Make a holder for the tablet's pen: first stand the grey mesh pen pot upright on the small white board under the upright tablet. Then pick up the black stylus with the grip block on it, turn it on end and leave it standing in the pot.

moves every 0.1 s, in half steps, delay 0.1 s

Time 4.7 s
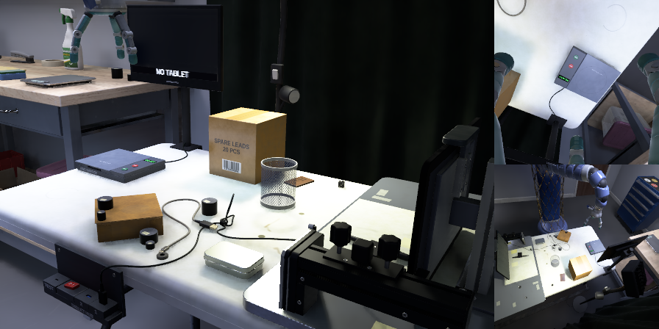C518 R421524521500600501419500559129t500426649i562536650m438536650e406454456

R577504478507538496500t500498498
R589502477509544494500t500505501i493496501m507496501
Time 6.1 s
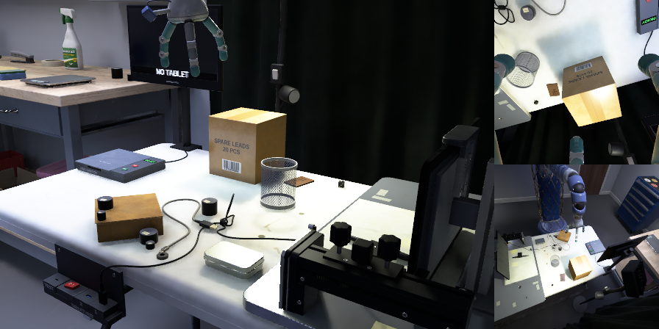C518 R474527508511598515495486599135t500424647i566538647m434538647e427456444

R598502471514546500500
R598500471514546500500
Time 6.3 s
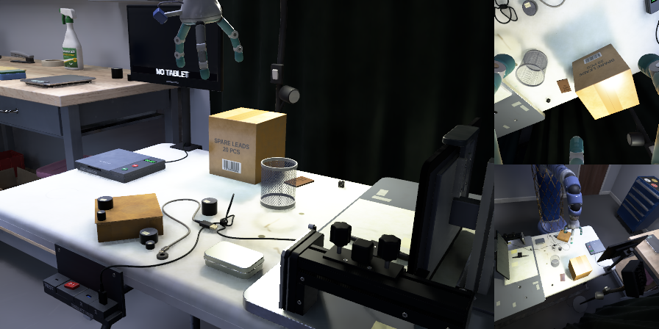C518 R482527506513598517508482598135t500424647i566538647m434538647e432456442

R599500470514546503500e567508474
R598502469514544503500
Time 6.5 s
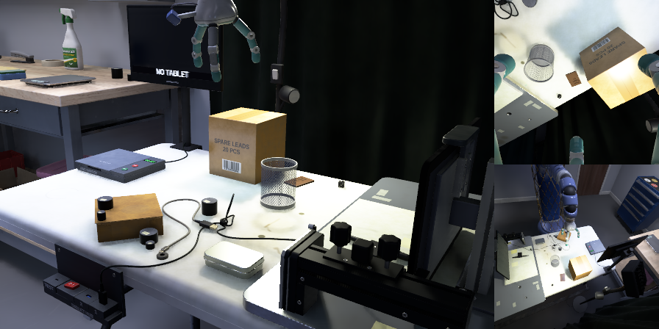C518 R490527504514597519520479595135t500424647i566538647m434538647e437456440

R601502469516544504500
R601504469517544503500
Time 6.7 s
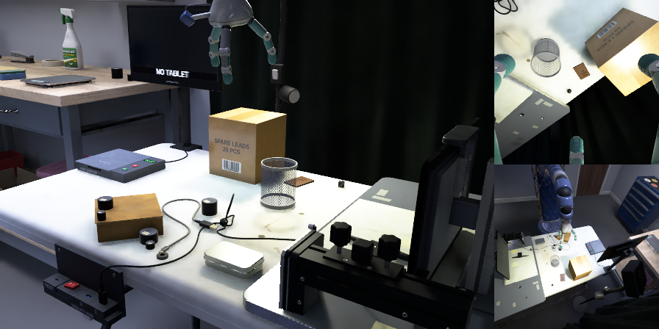C518 R499528502516597521532475591135t500424647i566538647m434538647e443456438

R597502470517544503500
R585502470514540503500
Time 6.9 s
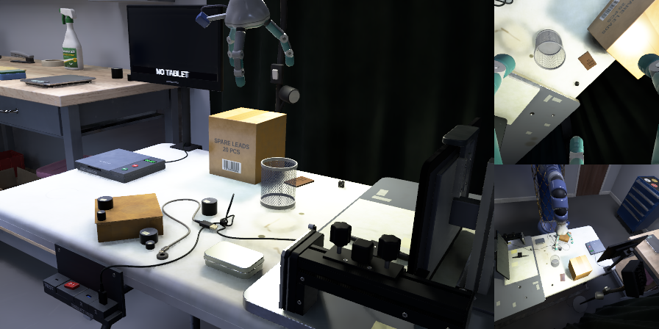C518 R507528499517596523544472585135t500424647i566538647m434538647e448456435

R570500477511532503500
R551498484510522502500e541508482
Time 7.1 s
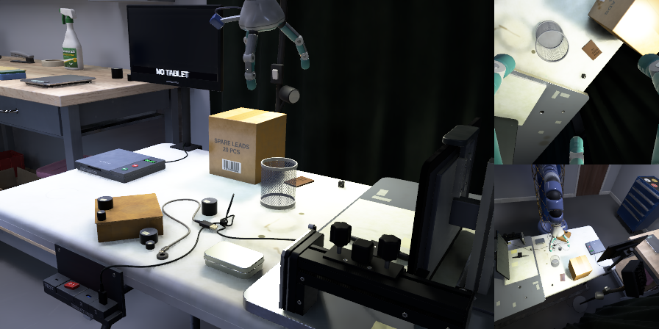C518 R514529497519595524553470579135t500424647i566538647m434538647e453456433

R531496489506514500500
hold
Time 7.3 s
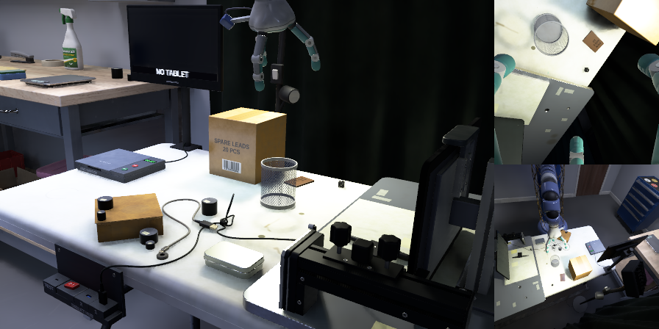C518 R517528496519595525557468576135t500424647i566538647m434538647e456456432

hold
hold
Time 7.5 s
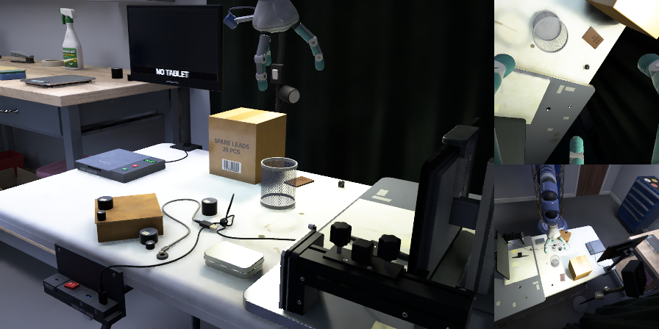C518 R518528496520595525558468575135t500424647i566538647m434538647e456457432

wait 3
R494498497
R493496499
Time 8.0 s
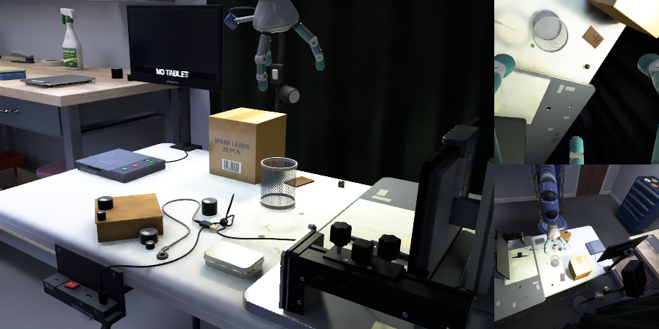C518 R518528496520595525558468575135t500424647i566538647m434538647e456457432

R493496499
hold
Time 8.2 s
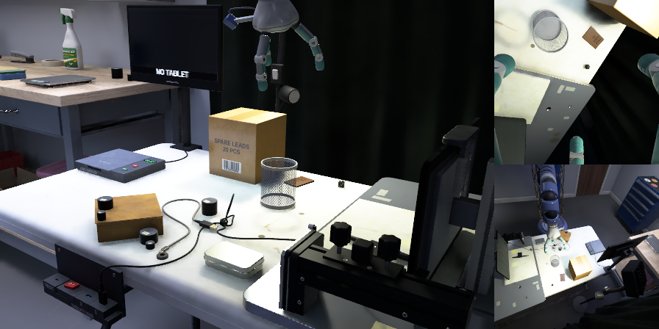C518 R518528496520595525558468575135t500424647i566538647m434538647e455457432

hold
hold
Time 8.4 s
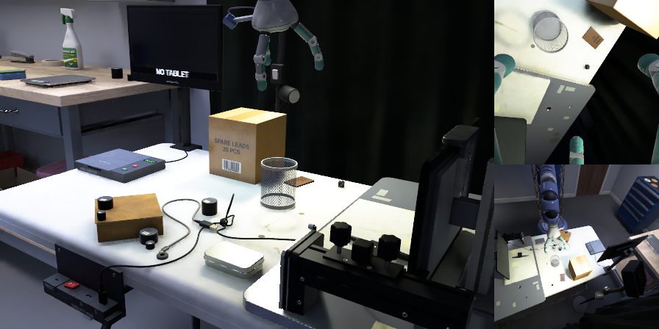C518 R518528496520595525558468575135t500424647i566538647m434538647e455457432

R496504499e504506499
R496516499e504518499
R496532499
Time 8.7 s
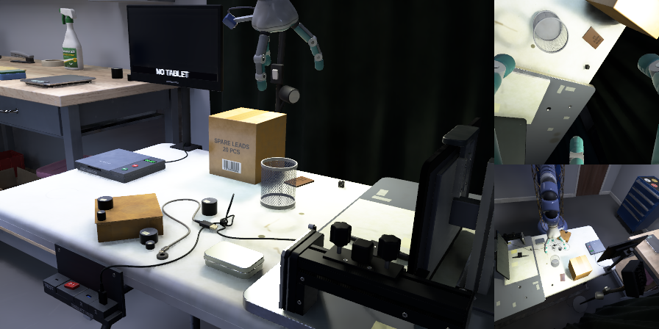C518 R518529496520595525558468575135t500424647i566538647m434538647e455458432

R497544500e506546500
R497556500e506558500
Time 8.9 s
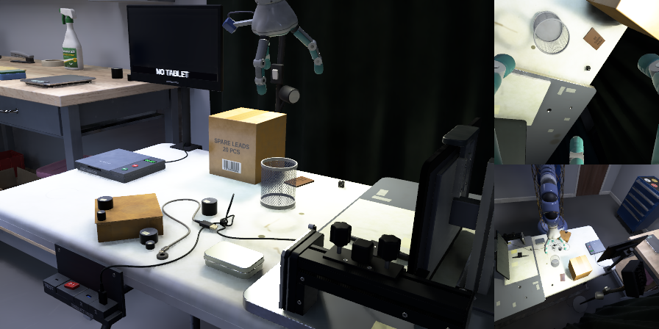C518 R518532496520595525558468575135t500424647i566538647m434538647e455461432

R497566497e507568499
R497566497e504568499
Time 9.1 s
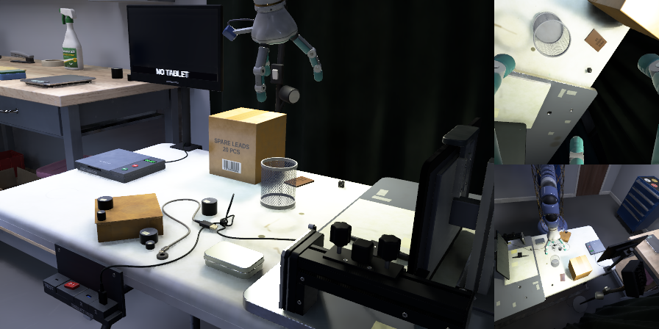C518 R518537496520595525558468575135t500424647i566538647m434538647e455466432

R496560499e504564499
R496558499e503562500
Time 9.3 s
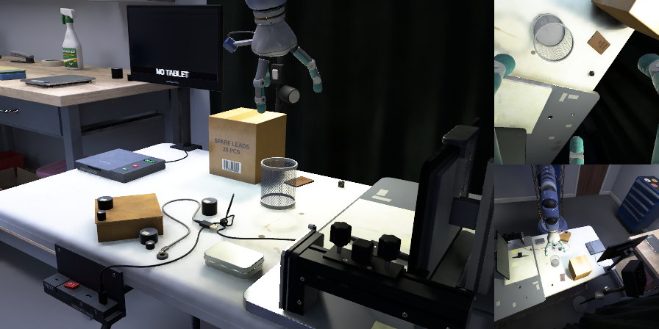C518 R518542496520595525558468575135t500424647i566538647m434538647e455471432

R496556499e504562499
R497558500e504562499
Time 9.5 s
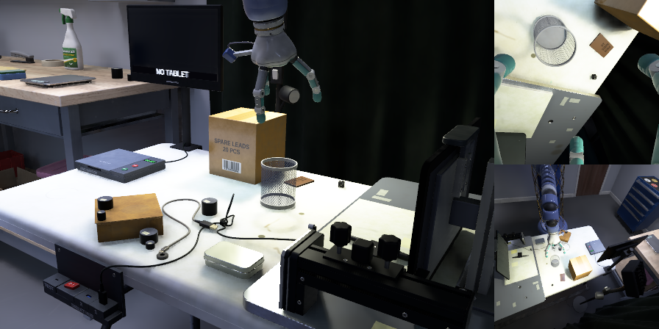C518 R518547496520595525558468575135t500424647i566538647m434538647e455476432

R497558500e506562500
R497558500e504562499
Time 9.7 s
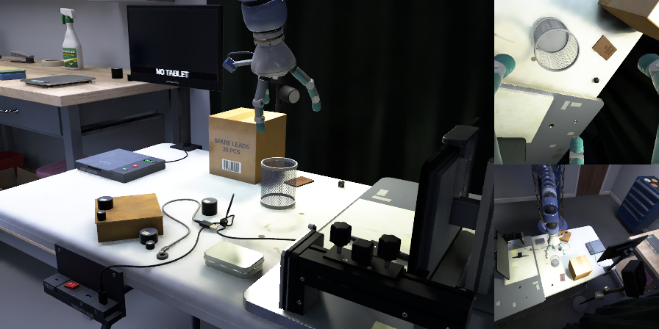C518 R518552496520595525558468575135t500424647i566538647m434538647e455481432

R497558497e504562499
R497558497e504562499
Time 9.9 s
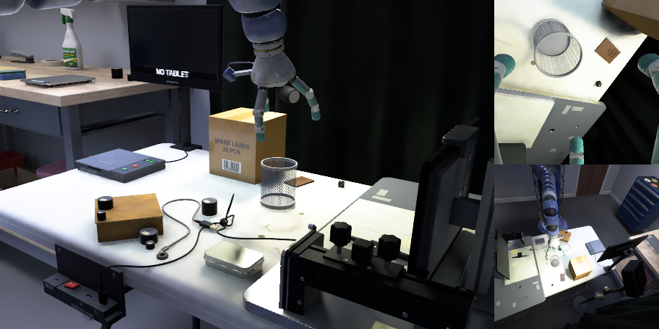C518 R518557496520595525558468575135t500424647i566538647m434538647e455486432

R496556499e504560499
R497548500e503556500
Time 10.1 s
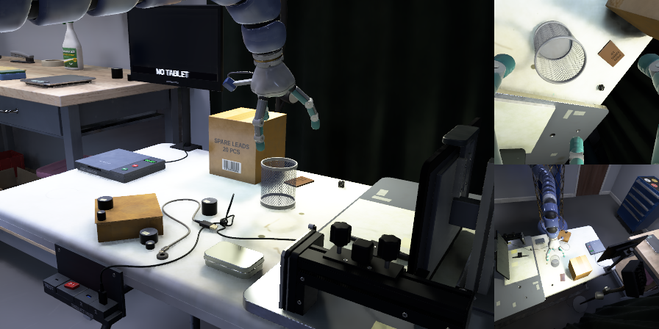C518 R518562496520595525558468575135t500424647i566538647m434538647e455491432

R497534500
R497518500
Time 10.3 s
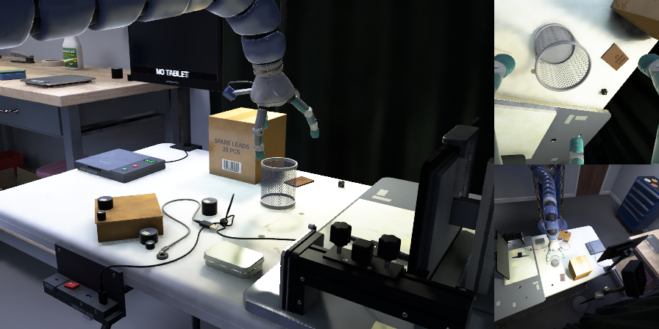C518 R518566496520595525558468575135t500424647i566538647m434538647e455495432

hold
hold
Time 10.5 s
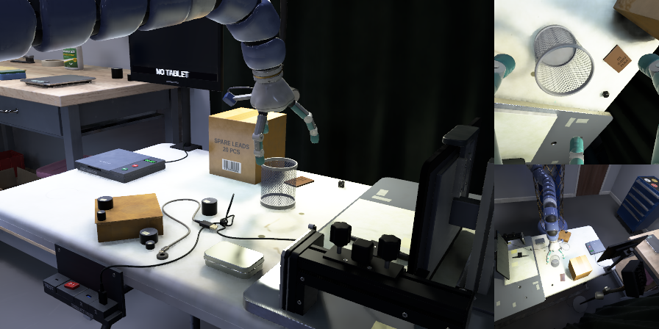C518 R518568496520595525558468575135t500424647i566538647m434538647e455496432

hold
Re506506500
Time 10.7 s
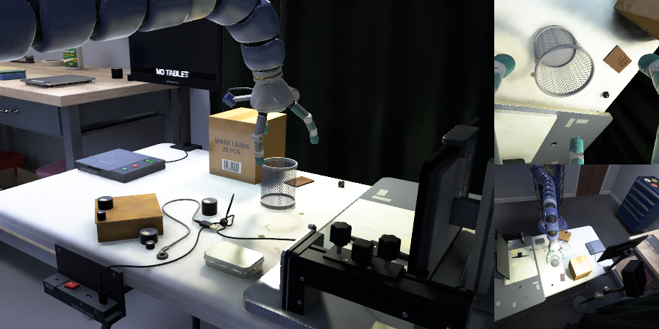C518 R518568496520595525558468575135t500424647i566538647m434538647e455496432

hold
hold
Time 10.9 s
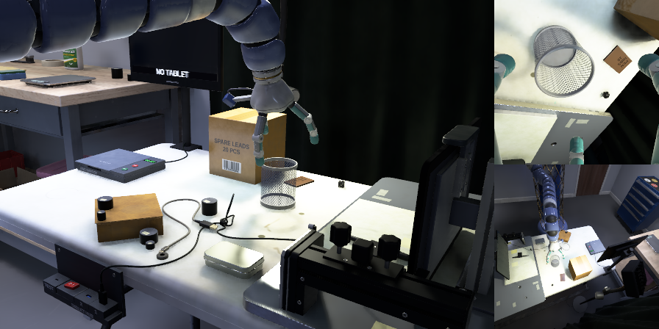C518 R518568496520595525558468575135t500424647i566538647m434538647e455497432

R497510497t500501500i499500500m501500500
R497526497t500504500i496498500m504498500
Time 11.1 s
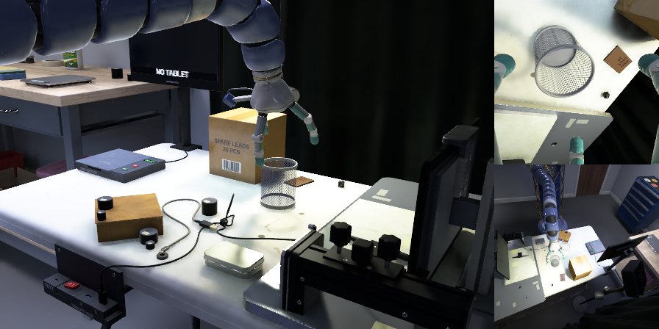C518 R518568496520595525558468575135t500425647i565538647m435538647e455497432

R499556496t500505501i494497502m506497502
R499580496501500501500t500504500i496498500m504498500
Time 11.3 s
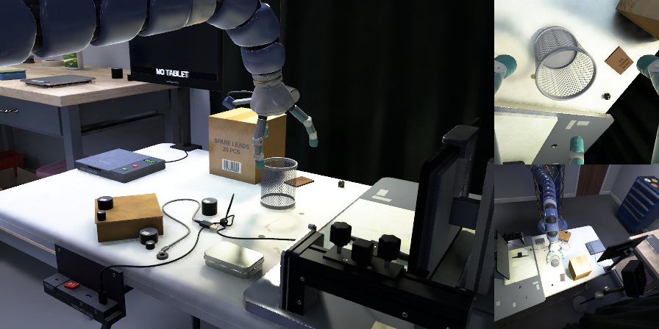C518 R518572496520595525558468575128t500428647i562536647m438536647e455499432

R500592494t500507500
R500588497t500502501i496497501m504497501
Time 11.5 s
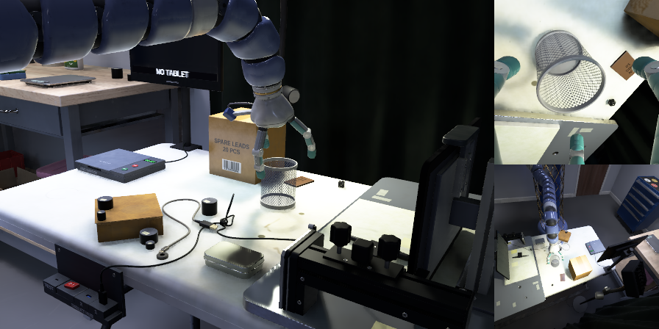C518 R518580495519595525558468575123t500431647i560535647m440535647e456503431

R499568499t500501500i498498500m502498500
R496548499501500499500t500508500i491495500m509495500
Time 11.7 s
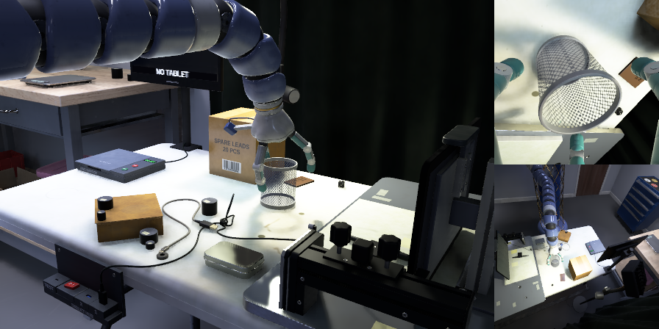C518 R518586495519595526558468575119t500432648i558534648m442534648e457508431

Rt500506499i500500499m500500499
Rt500504500i494497500m506497500
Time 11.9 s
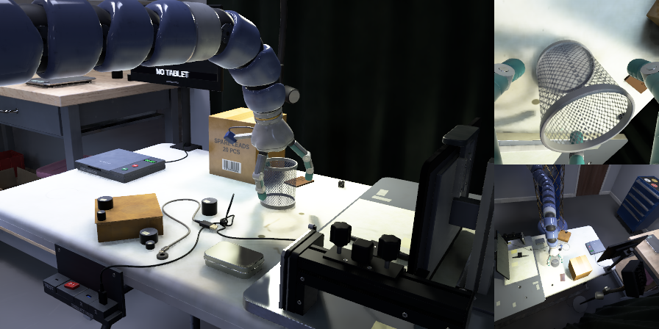C518 R518589495519595526558468575109t500438647i554531647m446531647e457509431

R497502500t500499499i498499499m502499499
Rt500506500i492495500m508495500
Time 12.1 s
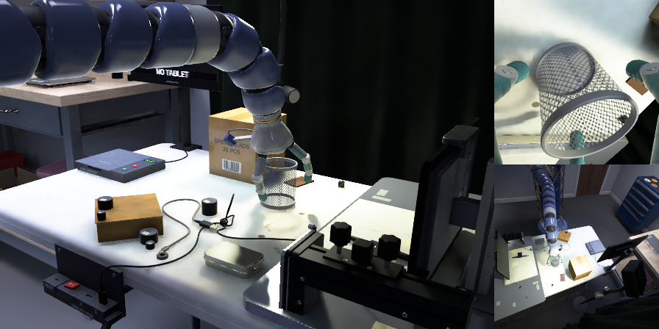C518 R518590495520595526558467575107t500438647i553531647m447531647e457509431

Rt500509500i491495500m509495500
Rt500510500i490494500m510494500
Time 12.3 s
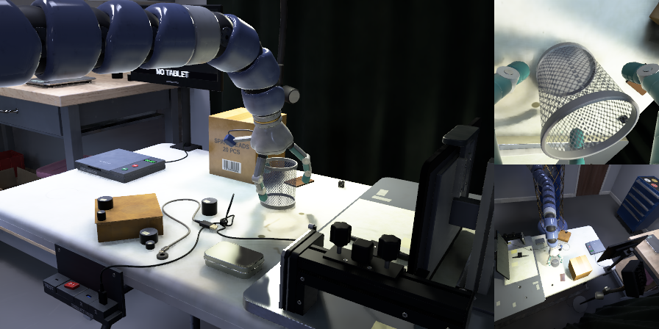C518 R518590495520595526558467575097t500443647i548528647m452528647e457510431

Rt500507500i490494500m510494500
Rt500506500i490494500m510494500
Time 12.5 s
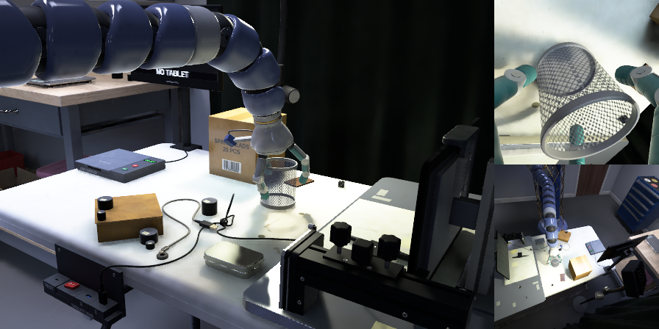C518 R518590495520595526558467575084t500448647i543524647m458524647e457510431

Rt500505500i490495500m510495500
Rt500507500i502501500m500500499
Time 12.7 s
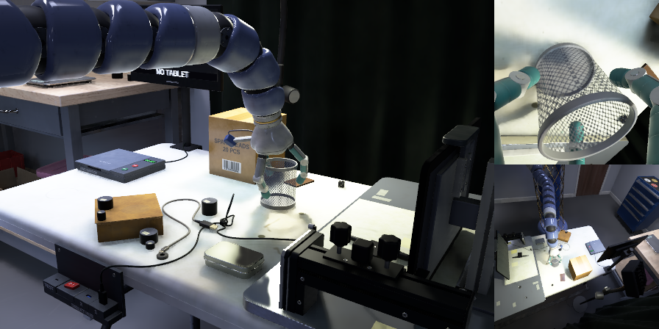C518 R518590495520595526558467575078t500450647i540522647m461522647e457510431

Rt500503500i495497499m506497499
Rt500508499i487493497m513493497
Rt500512498i479488495m520488495
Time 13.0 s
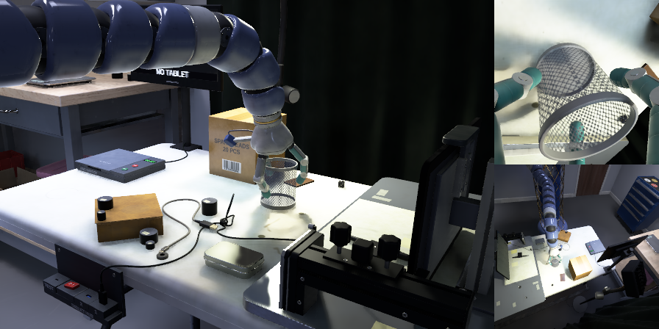C518 R518590495520595526558467575078t500451647i540523647m461523647e457510431

Ri481489495m519489495
Rt500513498
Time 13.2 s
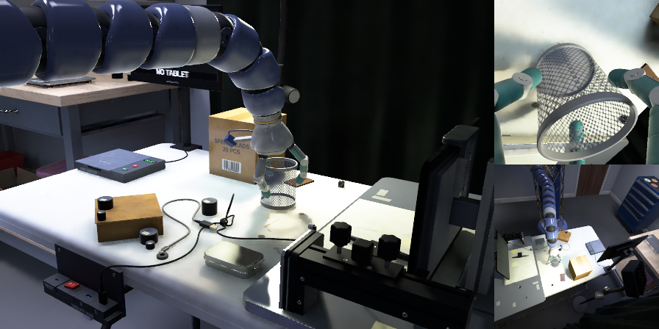C518 R518590495520595526558467575075t500452647i539522647m461522646e457510431

R497496500i482490496m518491496
R497486500
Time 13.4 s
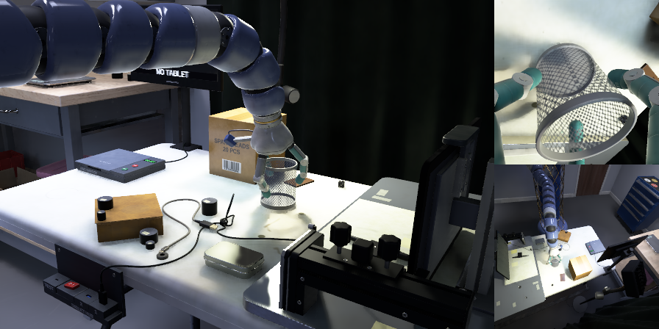C518 R518590495520595526558468575075t500452647i538522646m461521646e457510431

R497472500
R497446500
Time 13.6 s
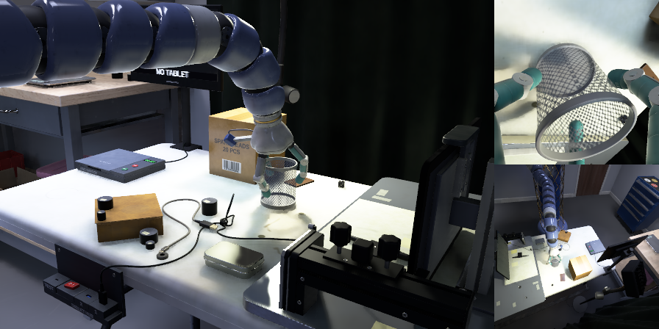C518 R518589495520595526558467575075t500452647i538522646m461521646e457509431

R497426500
R499420499
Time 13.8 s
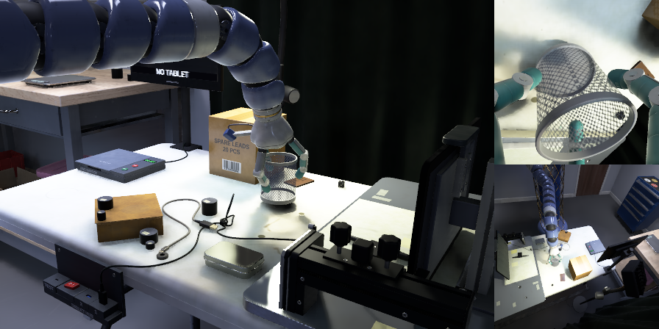C518 R518584496520594526558467575075t500452647i538522646m461521646e456506431

R497432497
R497454497
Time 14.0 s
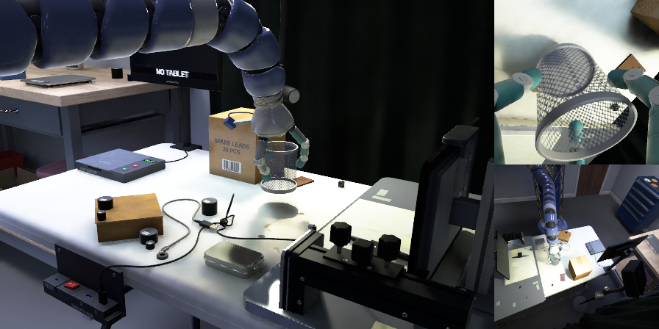C518 R518578495520595526558467575075t500452647i538522646m461521646e456502431

hold
hold
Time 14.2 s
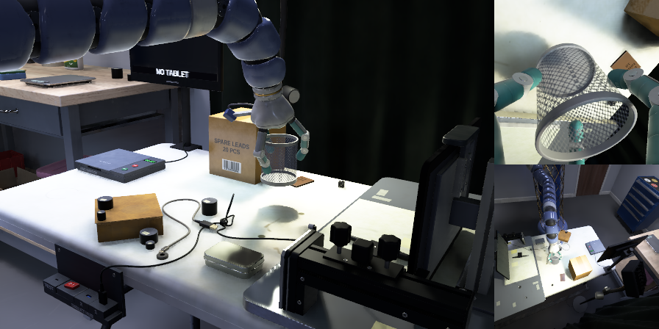C518 R518575495520595526558467575075t500452647i538522646m461521646e455501431

hold
hold
R509496492500502500500
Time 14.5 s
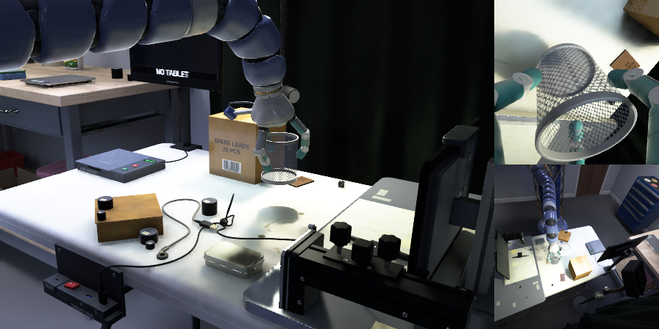C518 R518575495520595526558467575075t500452647i538522646m461521646e456501431

R523496478500504500500
R550496454500508500500
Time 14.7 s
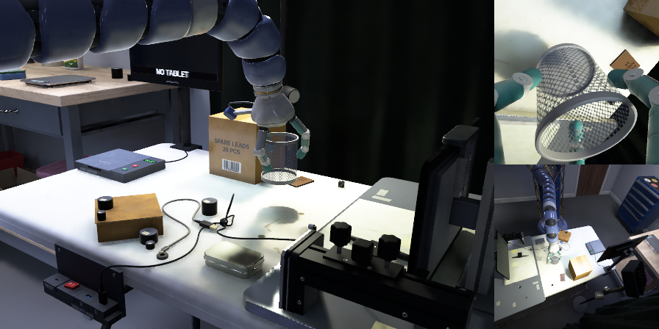C518 R519575495520595526558467574075t500452647i538522646m461521646e457501430

R570498434500512500500
R589498419500514500500
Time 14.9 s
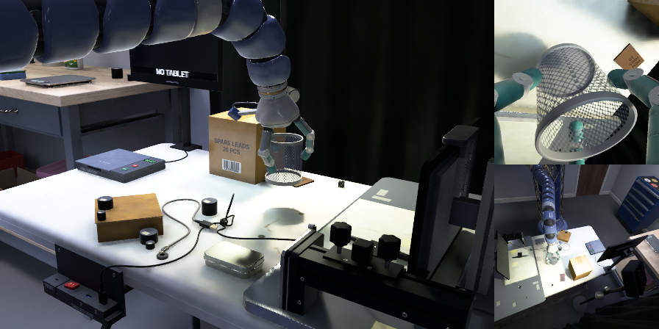C518 R523575491520595525560468573075t500452647i538522646m461521646e460501428

R597498411500516500500
R601496406500518500500
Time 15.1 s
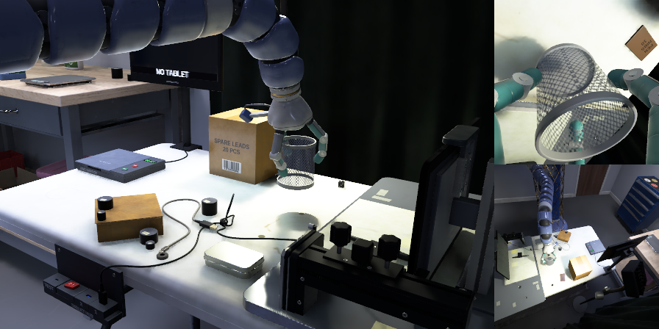C518 R531575484521595525563468571075t500452647i538522646m461521646e465501424

R603496405501518499500
R604496406500518497500
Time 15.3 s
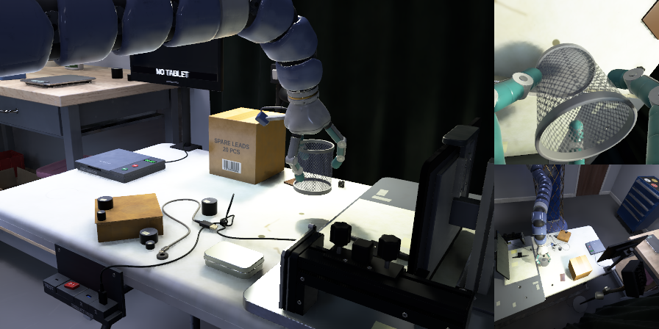C518 R539575477522595523566468567075t500452647i538522646m461521646e471501419

R603496408499518499500
R597498411500516500500
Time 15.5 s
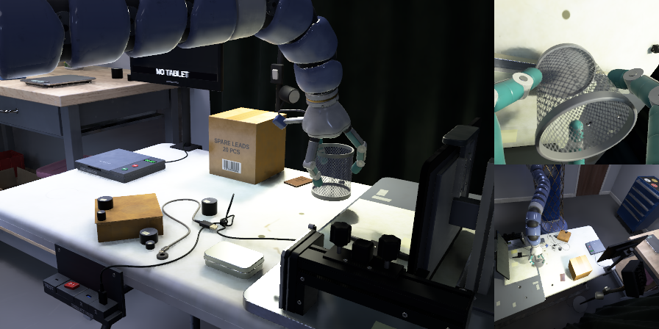C518 R548575469524595522570467564075t500452647i538522646m461521646e477501415

R590502418500514500500i482491496m519492496
R573516432501512499500
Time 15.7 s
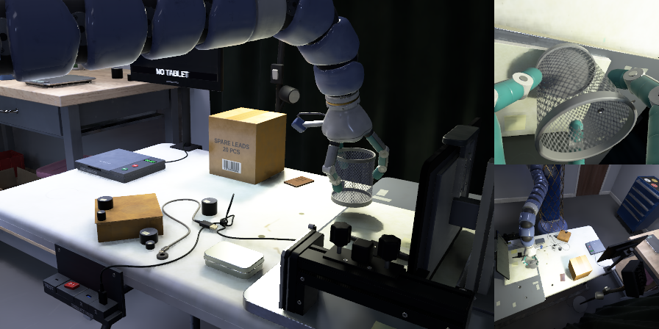C518 R556575462525595521573468561075t500452647i538522646m461521646e484501410

R553534448501510499500
R529538469
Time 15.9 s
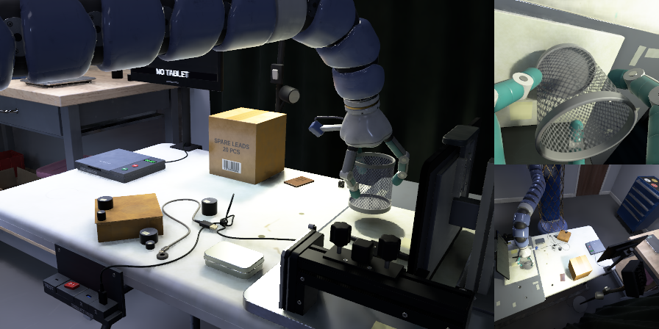C518 R562577457526595520575468558075t500452647i538522646m462522646e489503406

R513530485
R503516494
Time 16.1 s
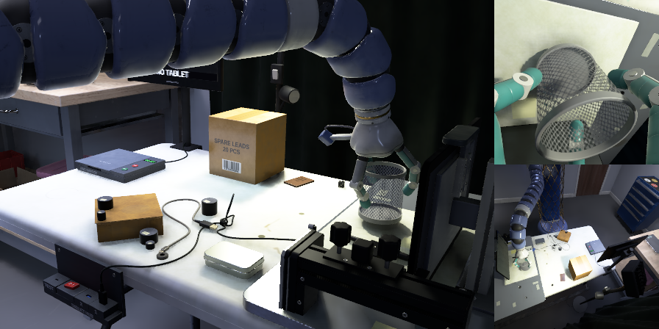C518 R565581454526595520576467557075t500452647i538522646m462522646e490505405

hold
hold
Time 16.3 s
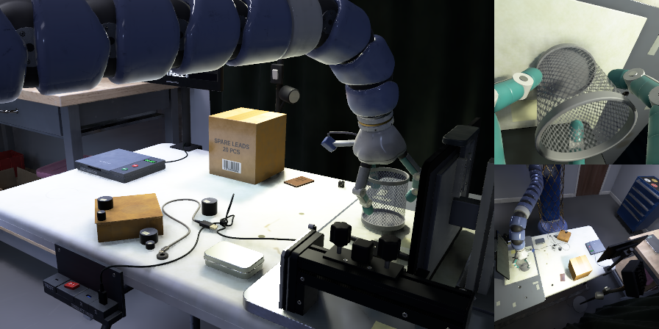C518 R566582454526594520576467557075t500452647i538522646m462522646e491506404

R496498499
hold
hold
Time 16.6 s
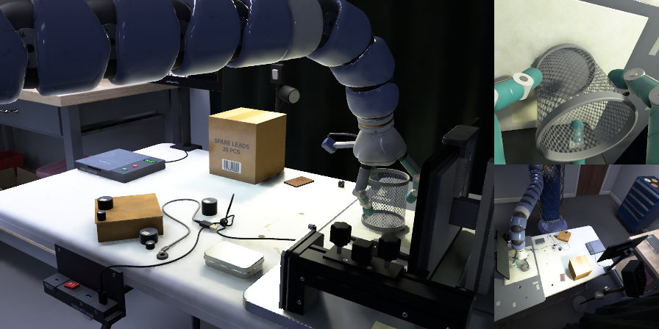C518 R566582454526594520576467557075t500452647i538522646m462522646e491506404

Rt500511498i482492496m518492496
Rt500503501i491496500m509497500
Rt500487504i507505504m494505504
Rt500474503i523513503m477514503
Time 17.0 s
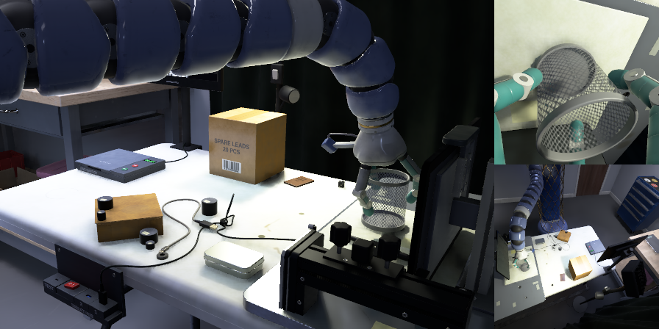C518 R566582454526594520576467557076t500452647i539523647m461523647e491506404

Rt500469499i528516500m472516500
Ri522512497
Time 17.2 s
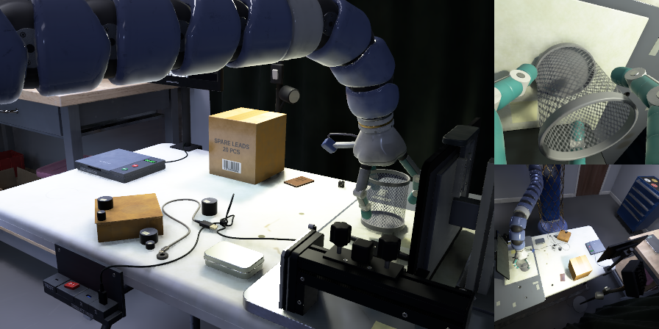C518 R566583454526594520576467557108t500434650i552530651m449531651e491506404

Rt500490497i514508496m486507496
hold
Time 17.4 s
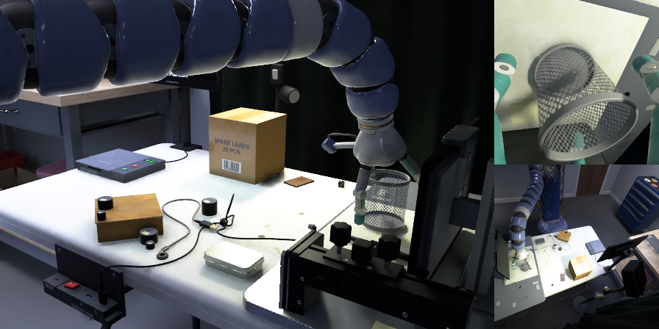C518 R566583454526594520576467557138t500420648i566538648m435538649e491506404

Rt500498499
hold
